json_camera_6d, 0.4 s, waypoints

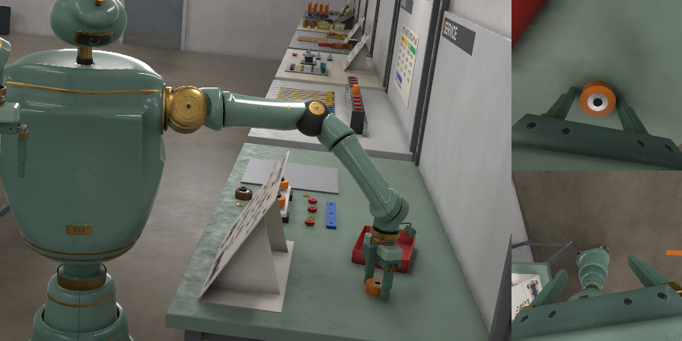R -488 -3 1280, -9 95 30, -98 -4 -19, 110. L 296 284 1731, -9 95 30, 33 31 -89, 72. Base. Camera 769, 9 -95 -30
{"right": {"position": [-0.488, -0.003, 1.280], "rotation": [0.165, 0.308, -0.937, -0.982, -0.036, -0.185], "gripper": 0.110}, "left": {"position": [0.296, 0.284, 1.731], "rotation": [0.941, -0.015, 0.338, 0.326, 0.311, -0.893], "gripper": 0.072}, "base": [0.000, 0.000, 0.000]}

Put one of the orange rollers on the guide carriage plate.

{"right": {"position": [-0.488, -0.003, 1.280], "rotation": [0.165, 0.308, -0.937, -0.982, -0.036, -0.185], "gripper": 0.110}, "left": {"position": [0.297, 0.281, 1.731], "rotation": [0.941, -0.015, 0.338, 0.326, 0.309, -0.893], "gripper": 0.042}, "base": [0.000, 0.000, -0.001]}
